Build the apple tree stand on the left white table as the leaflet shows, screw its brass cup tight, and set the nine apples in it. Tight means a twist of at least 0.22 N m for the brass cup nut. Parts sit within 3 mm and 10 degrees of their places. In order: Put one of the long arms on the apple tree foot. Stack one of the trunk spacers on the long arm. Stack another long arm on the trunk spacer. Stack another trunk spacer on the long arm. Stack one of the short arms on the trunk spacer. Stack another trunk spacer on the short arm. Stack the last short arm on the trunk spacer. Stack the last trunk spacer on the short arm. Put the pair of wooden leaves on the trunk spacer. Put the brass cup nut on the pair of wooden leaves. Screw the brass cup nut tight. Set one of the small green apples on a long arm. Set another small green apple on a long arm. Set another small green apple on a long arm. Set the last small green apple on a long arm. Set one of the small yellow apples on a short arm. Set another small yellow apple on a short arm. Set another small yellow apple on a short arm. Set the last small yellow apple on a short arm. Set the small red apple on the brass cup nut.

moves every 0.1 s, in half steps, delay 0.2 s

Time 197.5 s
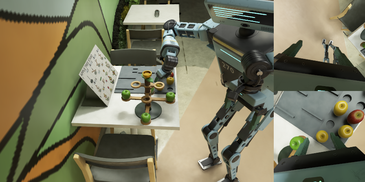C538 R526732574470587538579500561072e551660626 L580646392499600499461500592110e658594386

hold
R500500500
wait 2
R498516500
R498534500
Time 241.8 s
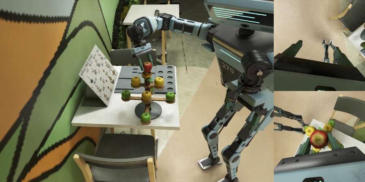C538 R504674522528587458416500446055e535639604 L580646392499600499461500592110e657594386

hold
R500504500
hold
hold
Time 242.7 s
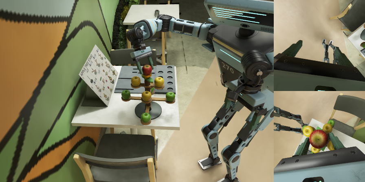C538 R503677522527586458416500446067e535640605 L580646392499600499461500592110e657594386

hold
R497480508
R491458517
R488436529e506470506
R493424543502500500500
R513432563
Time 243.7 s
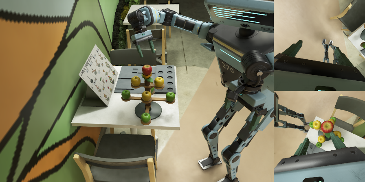C538 R509657542527587458416499446087e544635617 L580646392499600500461500592110e657594386

R554486580
R541488561
R527492540
R514498519
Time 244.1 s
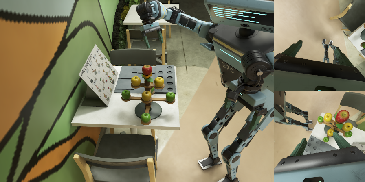C538 R519654558526587458416499446090e554637628 L580646392499600500461500592110e658594386

hold
hold
hold
hold
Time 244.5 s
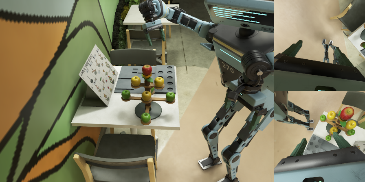C538 R522653561527587458416500446090e557638632 L580646392499600499461500592110e658594386

hold
hold
hold
hold
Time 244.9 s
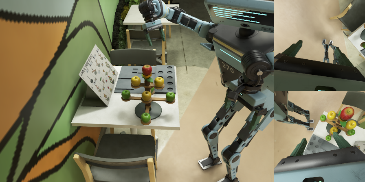C538 R522653561527587458416500446090e557638632 L580646392499600499461500592110e658594386

hold
hold
hold
hold
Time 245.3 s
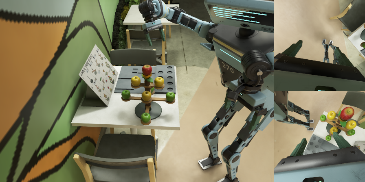C538 R522653561527587458416500446090e557638632 L580646392499600499461500592110e658594386

done
